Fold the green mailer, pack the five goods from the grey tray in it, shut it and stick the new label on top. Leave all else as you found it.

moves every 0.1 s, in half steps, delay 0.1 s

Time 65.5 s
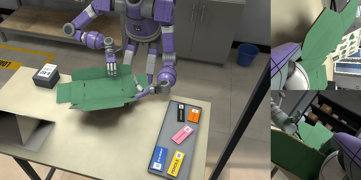C548 R463774524506578438509438422039t515519624i521573625m504574625r487574622e389744604 L482762484413475542549447569096t515536606i521370607m504370608r487369605e553770555

R493526508489486499500t500494500i500506500m500506500r500506500
R496526511490484497500t500499500i500501500m500501500r500501500
R498520517493488498500t500496500i500504500m500504500r500504500
R497510525t500501500i500499500m500499500r500499500
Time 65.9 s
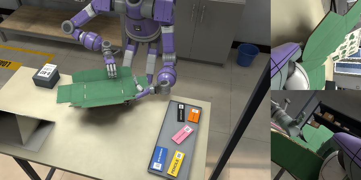C548 R462779526514574434515432428048t515515624i521578625m504578625r487579622e387741608 L482762484413475542548447570096t515536606i521370607m504370608r487369605e553770555

R495496529
R494484528i500499500m500499500
R495478526t500501500r500497500
R492476526t500509500i500495500m500498500
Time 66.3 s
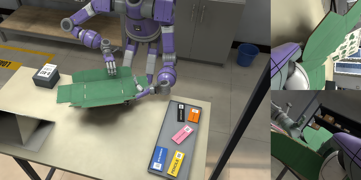C548 R461777532515573433516432429047t515516624i521578625m504578625r487578622e385738612 L482762484413475542549447570096t515536606i521370607m504370608r487369605e553770555

R495484519t500502500i500497500m500497500
Rt500508499i500495499
Rt500498500i500501500
Ri500501500
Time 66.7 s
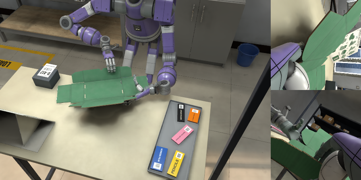C548 R461775535515573433516432429037t515522624i521573625m504575625r487576622e383736615 L482762484413475542549447570096t515536606i521370607m504370608r487369605e553770555

Rt500498501i500501501m500499500r500498499
Rt500503500i500496500m500495500r500494499
Rt500504500
Rt500504500i500495500m500495500r500495500
Rt500504500i500496500m500495500r500496500
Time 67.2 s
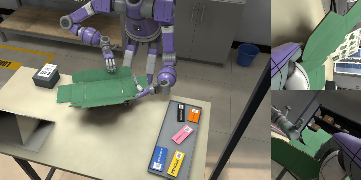C548 R461775535515573433516432429033t515523624i521571625m504571625r487570621e384736615 L482762484413475542548447570096t515536606i521370607m504370608r487369605e553770555

Ri500496500m500495500r500496500
Rt500504500i500495500m500495500r500496500
Rt500504500i500496500m500495500r500496500
Rt500504500i500495500m500495500r500496500
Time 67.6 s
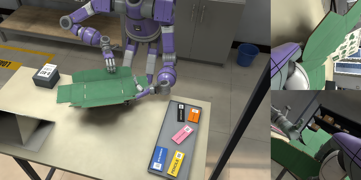C548 R461775535515573433516432429023t515527624i521566625m504565625r487565621e384736615 L482762484413475542548447570096t515536606i521370607m504370608r487369605e553770555

Rt500504500i500495500m500495500r500496500
Rt500504500i500495500m500495500r500496500
Rt500504500i500495500m500495500r500496500
Rt500504500i500495500m500495500r500496500
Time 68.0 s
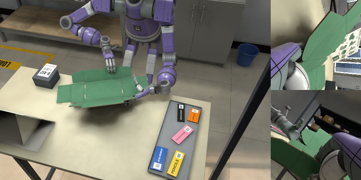C548 R461775535515573433516432429012t515532624i521560625m504558625r487560621e384736615 L482762484413475542548447570096t515536606i521370607m504370608r487369605e553770555

Rt500504500i500495500m500495500r500496500
Rt500504500i500495500m500499500r500496500
Rt499504500i500494500r500496500
Rt499504500i500499500r500496500
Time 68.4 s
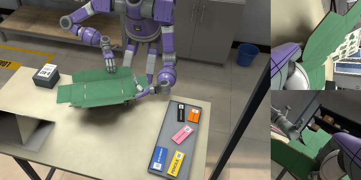C548 R461775535515573433516432429003t516537624i521555626m504555626r487555621e384736615 L482762484413475542548447570096t515536606i521370607m504370608r487369605e553770555

Rt500504500m500501500r500496500
R500500500t501507497i500492497m500497498r500494500
Rt502519492i499484494m500493497r501496499
Rt504530485i498478491m500490496r501495498
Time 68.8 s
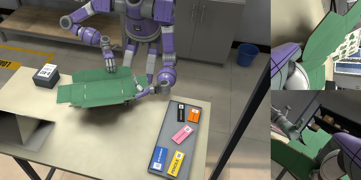C548 R461775535515573433516432429000t515539624i521552626m504553624r487551622e384736615 L482762484413475542548447570096t515536606i521370607m504370608r487369605e553770555

Rt504532483i498479490r501494497
R500500497r501495498 L500500497
R501500492t504532484i498479490 L499498493503500500500
R504498482497502500500 L499498483506500501500
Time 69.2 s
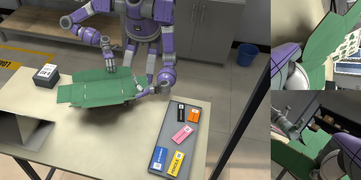C548 R461775534515573433516432429000t515540624i520552626m503552624r488551622e384736615 L482762484413475542549447569096t515536606i521370607m504370608r487369605e553770554

R508498474497504500500 L499498473508500501500
R510500464497506500500 L499498466511500501500
R511500459497506500500 L499498463514500502500
R513502457497506500500 L499498460514498502500
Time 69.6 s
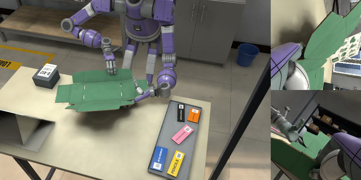C548 R462774528513572432514430430000t516540624i521552626m503551624r488550622e385739612 L482761478413471540549443566096t515536606i521370607m504370608r487369605e552768550

R511504456497506500500e519524462 L499496460514498502500
R509506460497506500500 L499496463513498500500
R507506464497504500500 L499496466511500501500
R506508472497504500500 L498498474508500501500
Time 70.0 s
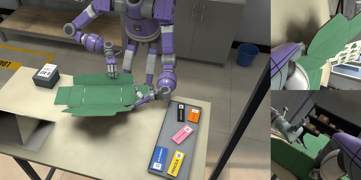C548 R464775520510570430511429431000t516540624i521552626m503551624r488550622e389744605 L482760470413467537549437560096t515536606i521370607m504370608r487369604e550764543

R506506478 L499500483507500499500
R503506488 L498502491
hold
L499500498
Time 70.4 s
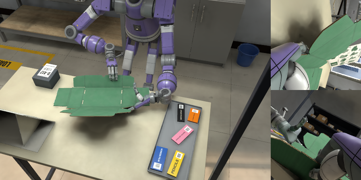C548 R465775516509569429510428431000t516540624i521552626m503551624r488550621e392747602 L482760467413465536550435558096t515536606i521370607m504369608r487369604e549762539

Rt503530484m501493496
hold
L493500501497504500500
L481500502493512501500
L479500506487514500500
L483498511482514499500
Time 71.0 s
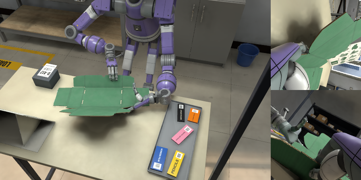C548 R465775516509569428510428431000t516540624i521553626m503551624r488549621e392747602 L480760467415466541553437557096t515536606i521370607m504369608r487369604e547760536

L491500517476510498500r501500500
L496498521474508500500
L501502524474506500500
L503502523472508499500
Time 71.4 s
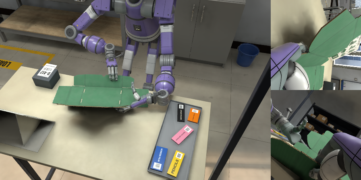C548 R465775516509569429510428431000t516540624i521553626m503551624r488549621e392747602 L479760471418474551556445562096t515536606i521370607m504369608r488369604e547760536

L501504524472508499500
L501504524472508499500r499500500
L503506523473506501500m499501500
L503506523473506501500m499502500
